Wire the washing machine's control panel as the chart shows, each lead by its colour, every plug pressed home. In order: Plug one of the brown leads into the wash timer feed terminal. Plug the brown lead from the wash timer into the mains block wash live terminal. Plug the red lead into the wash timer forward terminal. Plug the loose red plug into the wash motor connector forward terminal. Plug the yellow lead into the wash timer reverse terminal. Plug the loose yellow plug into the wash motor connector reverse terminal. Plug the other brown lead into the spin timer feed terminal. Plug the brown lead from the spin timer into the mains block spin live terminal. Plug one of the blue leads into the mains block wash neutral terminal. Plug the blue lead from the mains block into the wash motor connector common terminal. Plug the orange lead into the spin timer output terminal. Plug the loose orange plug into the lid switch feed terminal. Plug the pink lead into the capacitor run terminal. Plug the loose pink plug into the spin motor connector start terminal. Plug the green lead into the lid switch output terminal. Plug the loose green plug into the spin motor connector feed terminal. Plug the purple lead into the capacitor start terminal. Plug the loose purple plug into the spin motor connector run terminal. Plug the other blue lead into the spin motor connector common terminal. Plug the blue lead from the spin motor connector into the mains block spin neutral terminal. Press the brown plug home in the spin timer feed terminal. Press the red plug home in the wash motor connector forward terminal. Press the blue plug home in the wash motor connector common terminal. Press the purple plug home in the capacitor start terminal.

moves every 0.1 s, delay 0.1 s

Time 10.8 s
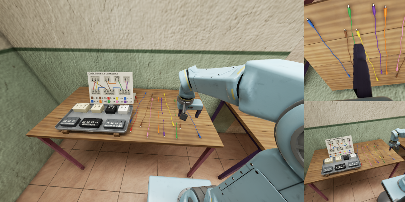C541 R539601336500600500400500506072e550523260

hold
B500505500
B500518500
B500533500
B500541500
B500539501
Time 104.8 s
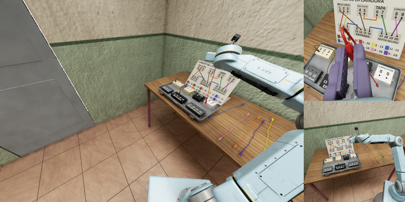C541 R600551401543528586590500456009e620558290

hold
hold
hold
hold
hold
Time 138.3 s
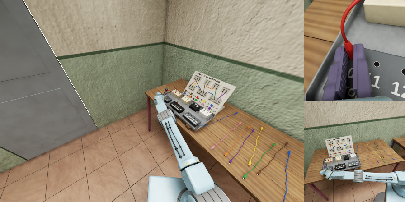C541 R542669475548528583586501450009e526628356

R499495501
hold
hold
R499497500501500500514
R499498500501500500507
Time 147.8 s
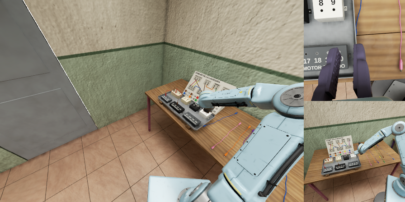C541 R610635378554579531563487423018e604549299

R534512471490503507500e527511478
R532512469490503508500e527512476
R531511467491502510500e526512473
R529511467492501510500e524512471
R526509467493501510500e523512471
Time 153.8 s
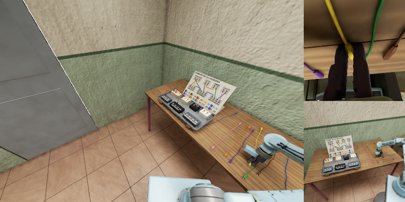C541 R663688311474594477567500425009e650601256

R500488501
R501480501e497489498
R503474501501500499500
R506470505504500495500
R508468510507501491500
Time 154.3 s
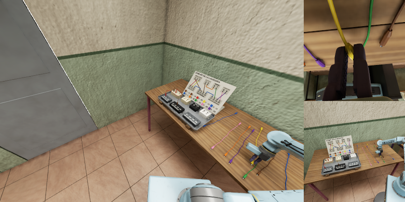C541 R664680311475594478567500425009e649595255

R509465513510501488500e490477486
R510464514511501487500e490478484
R511463513512501487500e489477485
R511462514512501486500e488477486
R511464513511502486500e488480486
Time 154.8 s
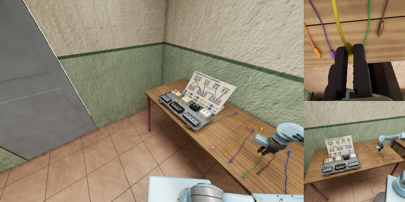C541 R669661318496600496565500424009e643582249

R511464514512502486500e488481488
R511464514512501487500e489482489
R510463514512501487500e489483490
R510463513511500487500e489486489
R509463512511498487500e489489488
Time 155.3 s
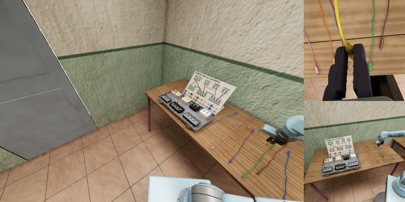C541 R675641325521596517563500422009e637572242

R508463510512495488500e491492484
R508462508512493488500e493496481
R509463507512493488500e495500480
R508464507512493489500e497503481
R508462506512492489500e497505481
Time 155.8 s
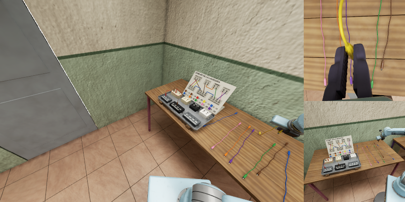C541 R679621331539583540570502428009e632568234

R507462505512492488500e498507482
R507462505512493488500e500509484
R507463505512493489500e502510486
R502466503511493491500e501510486
R496470501509493493500e500509486
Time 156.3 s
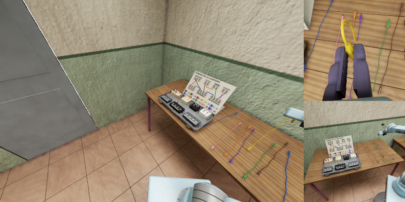C541 R683600334547562562579501439009e632572225

R492472500508493494500e500509487
R491474500508493495500
R491474499508493495500
R492473498508494495500
R495477498507495496500
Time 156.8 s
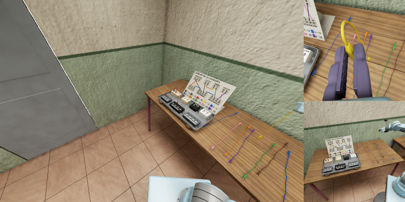C541 R679584334544546577587500450009e632577218

R496484500505496498500
R496492503503498499500
R495498504
R494500506e501500503
R494500506e501499504
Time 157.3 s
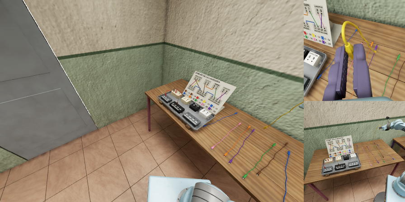C541 R677577334541538583589500455009e632578216

R492500507
R489500509
R486501512
R483501515
R479501518
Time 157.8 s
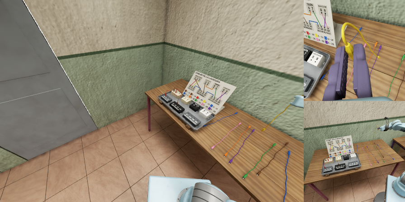C541 R671577339541538583589500455009e631575219

R476501520e497485514
R473500523500499500500e497485516
R471500525e495483519
R468501527e495482523
R467501529e495483526
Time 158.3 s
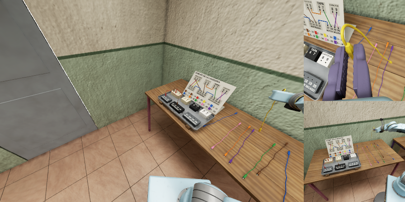C541 R658577350541538583590500456009e629566227

R465501531e496484530
R464501533e495484533
R462501533e494484535
R461502533e493485537
R462501533e491485538
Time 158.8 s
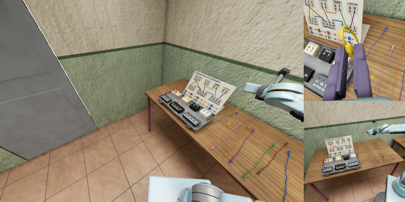C541 R639578367541538583590500456009e626557244

R465501531e490487536
R467500528e489489534
R470501524e489491530
R474501521e490493527
R476501519e491494525
